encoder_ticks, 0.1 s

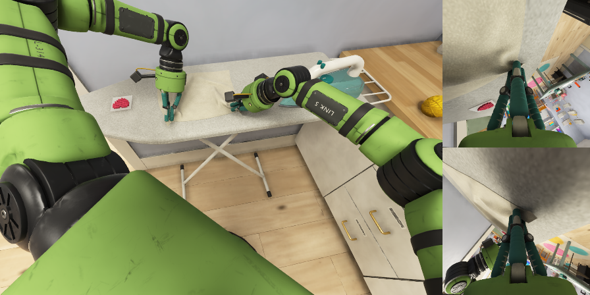R joints 82 -8 -92 61 -83 46 -111, 501 253 896, 7 66 -75, -7 -75 -66, 4. L joints -45 121 19 95 124 -85 -8, 341 406 896, -46 -8 -88, -29 -93 23, 5. Torso joints 675. Camera 106 38 1331, 45 31 -84, 56 -83 0
2981,1962,1006,2746,1103,2576,783,4,1532,3425,2263,3127,3456,1076,1958,5,675

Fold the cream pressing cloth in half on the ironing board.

2977,1955,1006,2733,1107,2579,774,0,1510,3437,2273,3109,3463,1081,1949,5,675
